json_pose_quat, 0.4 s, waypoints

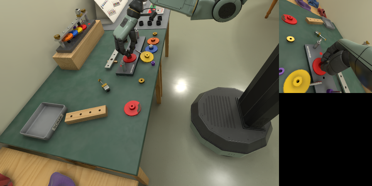R 692 89 882, 3 0 -100, 72 69 2, 7, tips 20 43 148, 31 69 150, 8 69 149, -14 51 68. Base. Camera 450 665 1310, 24 -58 -78, -97 -20 -15
{"arm": {"position": [0.692, 0.089, 0.882], "rotation": [0.013, 0.393, 0.920, 0.007], "gripper": 0.007, "thumb": [0.020, 0.043, 0.148], "index": [0.031, 0.069, 0.150], "middle": [0.008, 0.069, 0.149], "ring": [-0.014, 0.051, 0.068]}, "base": [0.000, 0.000, 0.000]}

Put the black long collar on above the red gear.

{"arm": {"position": [0.691, 0.090, 0.881], "gripper": 0.009, "thumb": [0.020, 0.042, 0.148], "index": [0.031, 0.070, 0.150], "middle": [0.008, 0.070, 0.149]}, "base": [0.000, 0.000, -0.001]}
